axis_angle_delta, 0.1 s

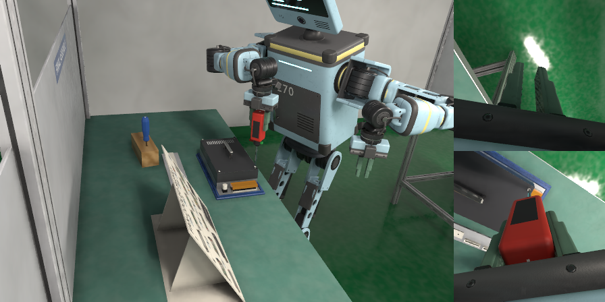R 402 102 257, -2 1 -100, -32 95 2, 42. L 262 452 184, 0 1 -100, -60 80 0, 16. Base. Camera 1329 960 806, -60 -66 -46, -76 65 6

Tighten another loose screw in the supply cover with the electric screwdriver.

right position: -0.1 -0.1 -0.8; gripper: 3.2
left position: 0.0 0.0 0.0
base: 0.0 0.0 0.0
